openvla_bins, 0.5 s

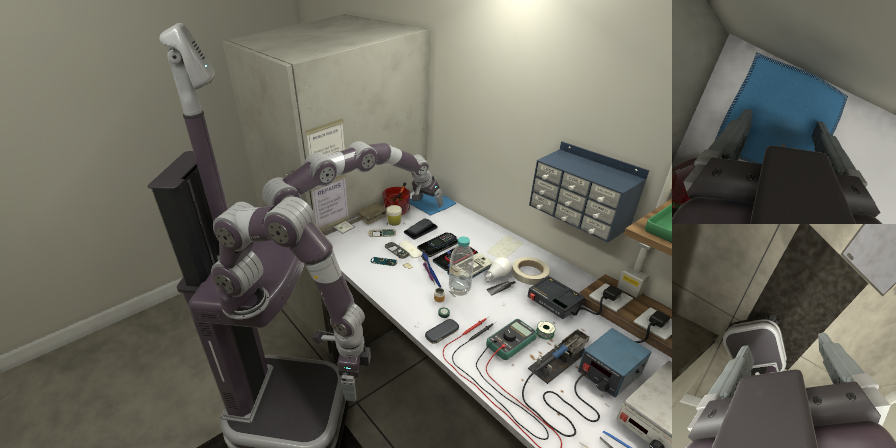R 47 406 1184, 9 82 56, -20 57 -80, 94. L 394 -100 1890, 36 55 75, 74 32 -59, 88. Camera 1030, -9 -82 -56

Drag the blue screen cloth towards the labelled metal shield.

128 128 128 128 128 128 255 129 129 129 128 127 129 211
